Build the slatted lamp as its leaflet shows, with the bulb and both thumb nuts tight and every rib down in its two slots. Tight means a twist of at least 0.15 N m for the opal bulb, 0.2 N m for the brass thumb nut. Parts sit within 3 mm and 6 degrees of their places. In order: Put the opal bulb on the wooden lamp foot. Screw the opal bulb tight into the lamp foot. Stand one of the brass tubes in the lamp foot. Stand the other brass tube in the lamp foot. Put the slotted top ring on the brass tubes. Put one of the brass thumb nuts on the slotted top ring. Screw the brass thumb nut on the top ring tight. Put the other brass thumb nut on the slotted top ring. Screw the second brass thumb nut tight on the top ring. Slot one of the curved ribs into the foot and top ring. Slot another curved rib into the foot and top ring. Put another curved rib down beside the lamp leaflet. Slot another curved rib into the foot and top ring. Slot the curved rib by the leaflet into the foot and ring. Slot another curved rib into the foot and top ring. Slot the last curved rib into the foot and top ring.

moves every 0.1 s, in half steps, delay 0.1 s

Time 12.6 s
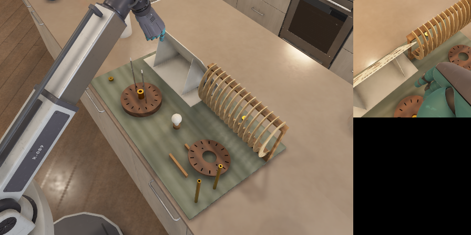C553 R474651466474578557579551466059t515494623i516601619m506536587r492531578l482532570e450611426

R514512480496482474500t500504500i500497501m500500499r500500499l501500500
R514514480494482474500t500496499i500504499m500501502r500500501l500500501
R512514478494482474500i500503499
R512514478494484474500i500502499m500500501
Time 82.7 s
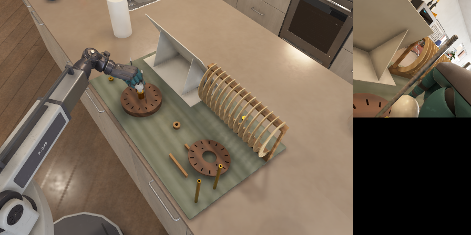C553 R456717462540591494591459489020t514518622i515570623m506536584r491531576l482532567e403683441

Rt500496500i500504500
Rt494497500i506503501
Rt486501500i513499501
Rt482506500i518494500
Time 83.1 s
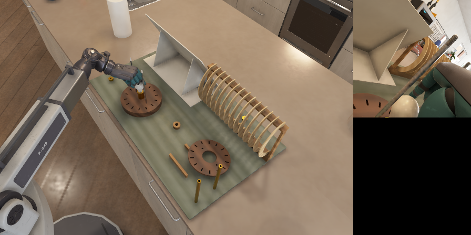C553 R456717462541591494591459489025t511515622i518574624m506536584r491531576l482532567e403683441

Rt484508500i514492499
Rt493509500i506491499
Rt502510500i499490499
Rt507511499i495489498
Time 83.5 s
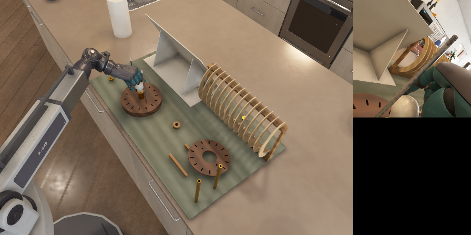C553 R456717462541591494590459488011t495524623i534565623m506536584r491531576l482532567e403683441

Rt508507500i494491499
Rt508505500
Rt508504500i493493499
Rt510503499i492494499
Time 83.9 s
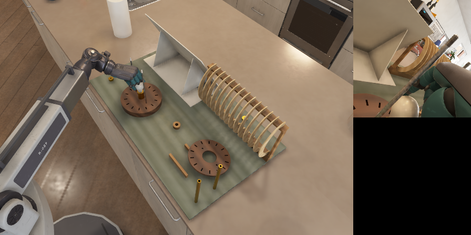C553 R456717462541591494590459488009t498526622i533564623m506536584r491531576l482532567e403683441

Rt512503499i491494499
Rt513504498i491494498
Rt513505499i490493498
Rt513506499i492492498
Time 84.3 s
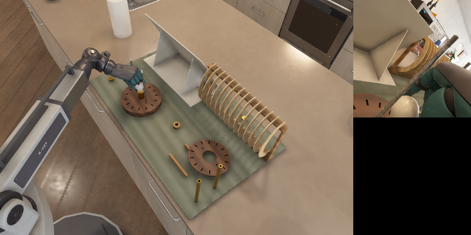C553 R456717462540591494591459489015t505522622i524569624m506536584r491531576l482532567e403683441

Rt511507499i493491499
Rt507498500i496500500
Rt504496500i497502500
Rt502496500i499504500
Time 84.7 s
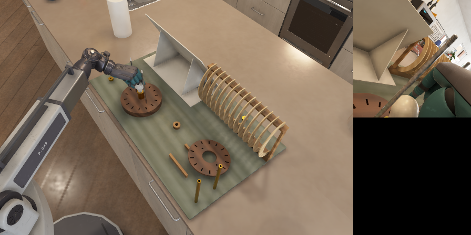C553 R456717462540591494591459489020t513518622i515571623m506536584r491531576l482532567e403683441

R504502500t497497500i503503500
Rt490499500i511501501
Rt483504500i517496500
Rt482508500i517492499
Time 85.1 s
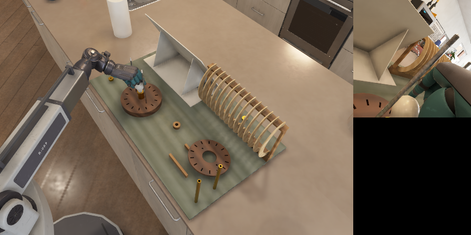C553 R456717462541591494590459489025t508515622i522574624m506536584r491531576l482532567e403683441

Rt489509500i509492499
Rt498510500i501491499
Rt506511500i496490499
Rt507510499i494489498
